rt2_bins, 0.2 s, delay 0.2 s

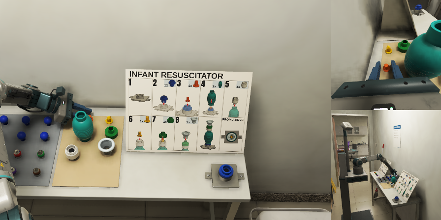R 664 -64 32, 7 -83 -55, -100 -7 -2, 30. Camera -250 -291 1188, 63 -4 -77, -2 -100 4

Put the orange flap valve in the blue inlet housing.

0 128 128 128 128 128 128 255
